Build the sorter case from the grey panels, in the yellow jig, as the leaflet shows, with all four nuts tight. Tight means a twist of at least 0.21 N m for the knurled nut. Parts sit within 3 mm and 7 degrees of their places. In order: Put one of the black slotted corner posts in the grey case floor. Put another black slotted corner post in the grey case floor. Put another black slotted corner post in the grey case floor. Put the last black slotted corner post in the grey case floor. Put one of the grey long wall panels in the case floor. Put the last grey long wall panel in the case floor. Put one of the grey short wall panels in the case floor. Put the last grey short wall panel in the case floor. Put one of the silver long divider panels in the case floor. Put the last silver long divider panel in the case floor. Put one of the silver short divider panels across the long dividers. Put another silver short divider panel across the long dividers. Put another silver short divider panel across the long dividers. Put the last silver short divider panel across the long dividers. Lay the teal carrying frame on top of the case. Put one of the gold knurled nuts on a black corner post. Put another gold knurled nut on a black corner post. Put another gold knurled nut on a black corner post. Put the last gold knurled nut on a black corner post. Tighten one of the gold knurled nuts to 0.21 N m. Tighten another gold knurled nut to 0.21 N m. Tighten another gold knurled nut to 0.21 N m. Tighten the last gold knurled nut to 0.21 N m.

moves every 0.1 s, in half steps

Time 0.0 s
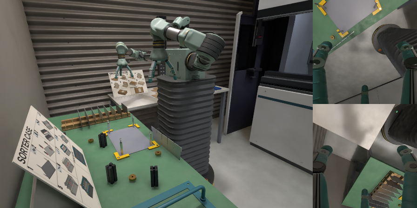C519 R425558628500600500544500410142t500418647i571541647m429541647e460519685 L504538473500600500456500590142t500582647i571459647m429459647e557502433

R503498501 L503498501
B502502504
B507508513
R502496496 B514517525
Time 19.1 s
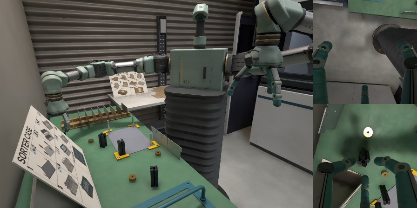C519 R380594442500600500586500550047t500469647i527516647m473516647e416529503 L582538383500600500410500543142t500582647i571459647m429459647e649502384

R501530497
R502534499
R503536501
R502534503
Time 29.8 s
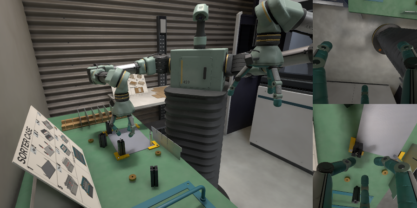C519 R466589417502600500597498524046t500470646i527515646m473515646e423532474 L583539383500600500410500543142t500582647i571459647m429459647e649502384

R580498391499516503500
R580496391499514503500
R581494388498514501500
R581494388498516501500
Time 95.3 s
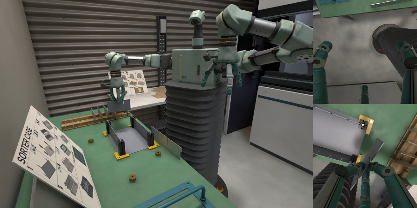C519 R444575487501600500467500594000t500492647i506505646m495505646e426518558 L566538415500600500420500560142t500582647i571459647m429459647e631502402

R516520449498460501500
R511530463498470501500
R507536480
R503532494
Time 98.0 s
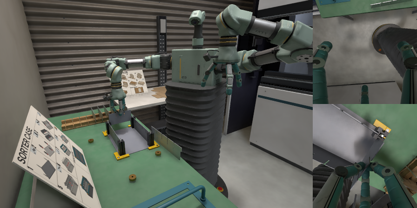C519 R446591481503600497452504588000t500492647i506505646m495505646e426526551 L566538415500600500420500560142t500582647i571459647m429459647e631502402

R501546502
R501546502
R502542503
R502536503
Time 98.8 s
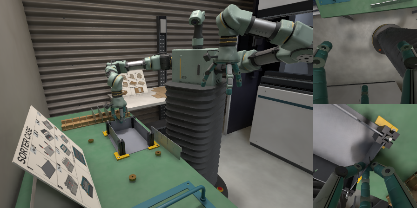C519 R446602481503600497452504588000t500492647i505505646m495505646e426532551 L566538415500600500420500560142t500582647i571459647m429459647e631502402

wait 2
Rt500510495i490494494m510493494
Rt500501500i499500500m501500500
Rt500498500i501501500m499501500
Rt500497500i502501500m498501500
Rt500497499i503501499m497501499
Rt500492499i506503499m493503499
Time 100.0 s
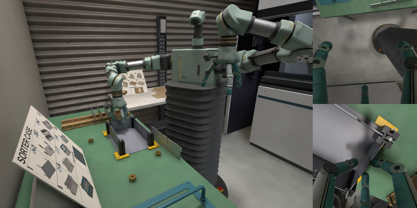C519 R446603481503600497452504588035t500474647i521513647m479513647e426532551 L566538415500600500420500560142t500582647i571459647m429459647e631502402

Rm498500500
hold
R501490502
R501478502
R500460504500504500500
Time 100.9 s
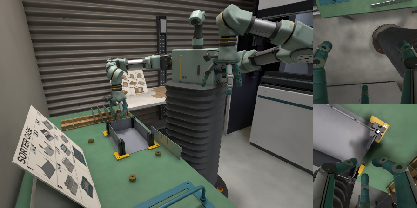C519 R445593484503600497460504592037t500473647i523514647m477513647e426528555 L566538415500600500420500560142t500582647i571459647m429459647e631502402

R495474570500546500500
R496484572501548502500
R496488572503548501500
R496490572503550501500
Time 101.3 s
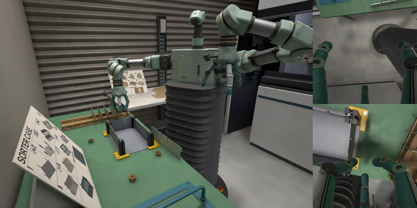C519 R444589495501600496486504599037t500473647i523514647m477513647e427527567 L566538415500600500420500560142t500582647i571459647m429459647e631502402

R496492572502550499500
R497494571502550499500
R497496571503548501500
R496494569503548501500
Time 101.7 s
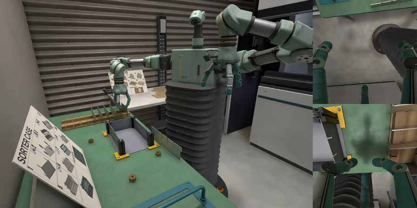C519 R443589507501600497514503599037t500473647i523514647m477513647e430527579 L566538415500600500420500560142t500582647i571459647m429459647e631502402

R496494569501548502500
R495494570500548500500
R497494571500548500500
R496494572502548499500
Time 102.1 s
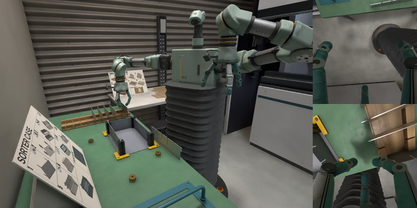C519 R442588518500600497540503592037t500473647i523514647m477513647e434526590 L566538415500600500420500560142t500582647i571459647m429459647e631502402

R497494571503548501500
R496496572503548501500
R497498571502550499500
R497500571502550499500
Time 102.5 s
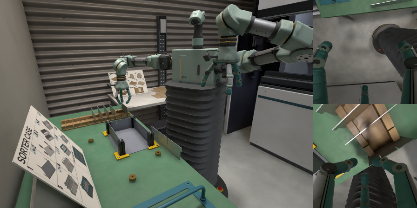C519 R441588530499600498564502577037t500473647i523514647m477513647e440524602 L566538415500600500420500560142t500582647i571459647m429459647e631502402

R497502574502550499500
R498504568502546499500
R499508561502540499500
R499512547500532500500e527500535
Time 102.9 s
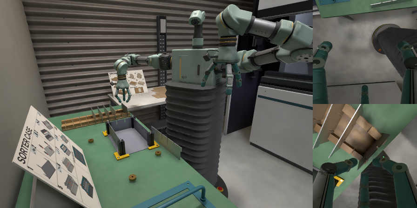C519 R440589541500600499582501558037t500473647i523514647m477513647e447522612 L566538415500600500420500560142t500582647i571459647m429459647e631502402

R499516533500524500500e520504523
R499516522500516500500
hold
hold
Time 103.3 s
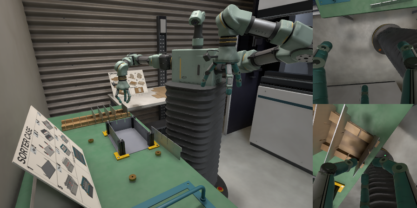C519 R439591545500600499588500548037t500473647i523514647m477513647e451523615 L566538415500600500420500560142t500582647i571459647m429459647e631502402

hold
hold
R503510501501500502500
R503522501
R502534499
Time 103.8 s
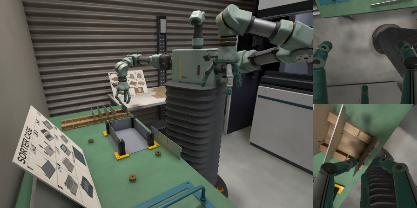C519 R439593546499600500588501548037t500473647i523514647m477513647e450523615 L566538415500600500420500560142t500582647i571459647m429459647e631502402

R502540499
R503538501
R503530501500500500500
R503518501
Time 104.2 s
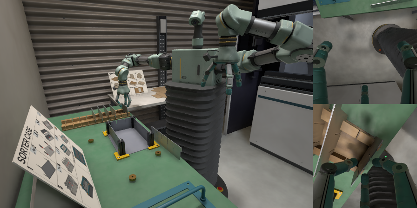C519 R439600545499600500588500548037t500473647i523514647m477513647e449523614 L566538415500600500420500560142t500582647i571459647m429459647e631502402

hold
hold
hold
hold
Rt500506500i496497500m505497500
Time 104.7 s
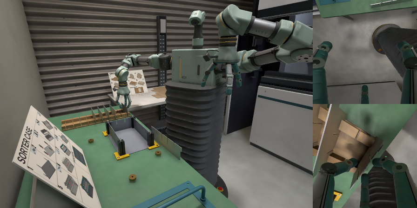C519 R439601545500600500588500548037t500473647i523514647m477513647e449523613 L566538415500600500420500560142t500582647i571459647m429459647e631502402

hold
Rt500506500
Rt500506500i496498500m505497500
R501498502t500506500i496498500m505497500
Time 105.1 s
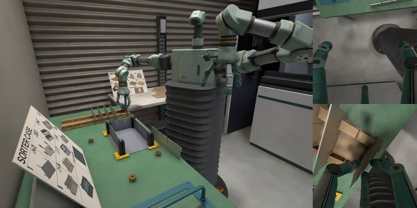C519 R439601545499600500588500548024t500482647i518510647m483510647e449523613 L566538415500600500420500560142t500582647i571459647m429459647e631502402

Rt500506500i496498500m505497500
Rt500506500i496498500m505497500
Rt500506500i496498500m505497500
Rt500506500i496497500m505497500
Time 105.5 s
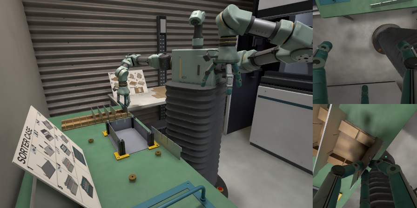C519 R439601545499600500588500548011t500489647i514508647m489506647e449523613 L566538415500600500420500560142t500582647i571459647m429459647e631502402

Rt500506500i496497500m505497500
Rt500502499i495497500m501499499
Ri495497500
Rt500500499i495497500
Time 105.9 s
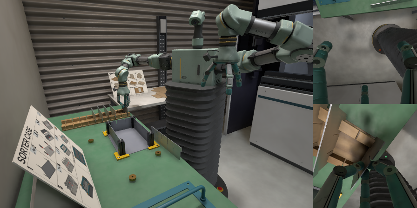C519 R439601545499600500588500548006t500490647i509506647m491506647e449523613 L566538415500600500420500560142t500582647i571459647m429459647e631502402

Ri494496499
Rt500502499i498498499m501499500
Rt500508496i491494494m508495496
Rt500514492i485490488m516491490
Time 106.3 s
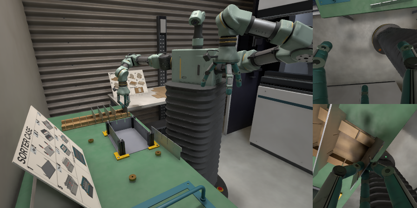C519 R439601545499600500588500548001t500490647i506505646m493505646e449523613 L566538415500600500420500560142t500582647i571459647m429459647e631502402

Rt500518489i481488485m519489486
R503494501t500517490m517489487
R503488501i483489487
R502478499t500516491
R502466499
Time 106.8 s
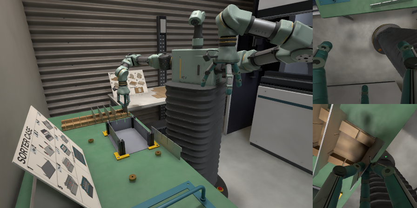C519 R439600545499600500588500548000t500492646i505504645m494504645e449523613 L566538415500600500420500560142t500582647i571459647m429459647e631502402

R502452499
R502426492500494500500
R505404481500486500500
R514398448500474500500
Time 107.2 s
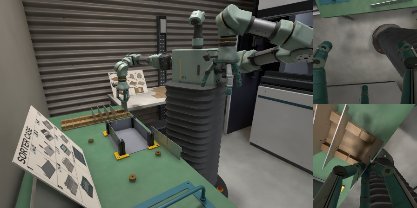C519 R439590544499600500587501550000t500492646i505504645m494504645e450522614 L566538415500600500420500560142t500582647i571459647m429459647e631502402

R526410413500464500500
R535436385502456499500
R542462369502452499500e412508357
R544478365500450500500e418504344
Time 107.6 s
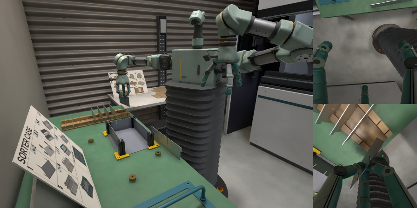C519 R443579528500600500573500568000t500492646i505504645m494504645e438524598 L566538415500600500420500560142t500582647i571459647m429459647e631502402

R547484366500450500500e430502341
R547488366498448501500e444500336
R546488369500448500500e457500335
R545490367500448500500e469496335
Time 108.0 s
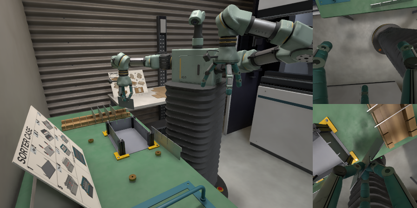C519 R450577506499600500551500586000t500492646i505504645m494504645e428524572 L566538415500600500420500560142t500582647i571459647m429459647e631502402

R543492368500450500500e485494340
R543494368498450501500e495492348
R543492371497450499500
R544490373497448499500
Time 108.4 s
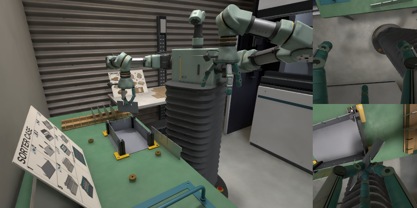C519 R457576484499600500524500597000t500492646i505504645m494504645e426523547 L566538415500600500420500560142t500582647i571459647m429459647e631502402

R545488374497448499500
R544490373498448501500
R542492369498450501500
R541494367498450501500
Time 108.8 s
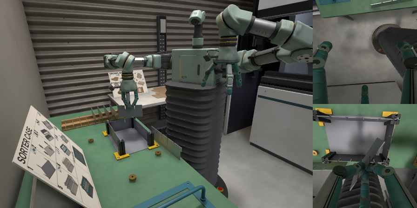C519 R464575463500600500495500600000t500492646i505504645m494504645e430520525 L566538415500600500420500560142t500582647i571459647m429459647e631502402

R541496367500450500500
R541496367498450501500
R539500373498450501500
R533512390497456499500
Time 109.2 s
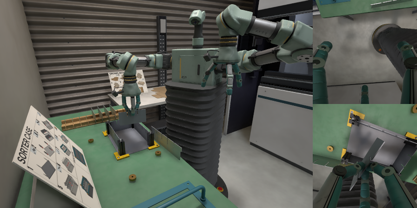C519 R471575441500600500467500595000t500492646i505504645m494504645e440517504 L566538415500600500420500560142t500582647i571459647m429459647e631502402

R526526413497464499500
R515536447497478499500
R507538477
R502528496498496501500
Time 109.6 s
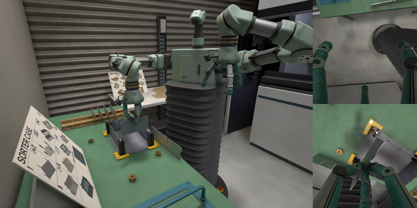C519 R475580429500600500453500588000t500492646i505504645m494504645e447519495 L566538415500600500420500560142t500582647i571459647m429459647e631502402

hold
hold
hold
R501498502
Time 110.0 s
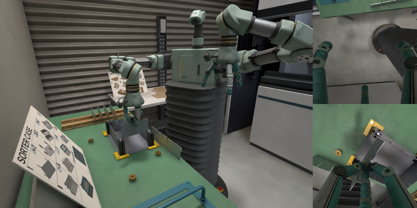C519 R474582429500600500452500588000t500492646i505504645m494504645e447520495 L566538415500600500420500560142t500582647i571459647m429459647e631502402

hold
R500500504497500499500
R503504505492498498500
R503506505491498496500
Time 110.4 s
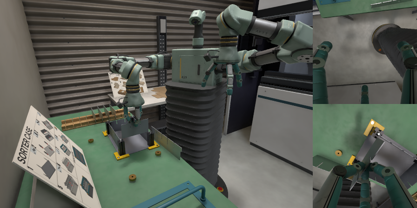C519 R475583429500600498452502588000t500492646i505504645m494504645e446521495 L566538415500600500420500560142t500582647i571459647m429459647e631502402

R503510505
R500510504
R500510504497500499500
R500510504
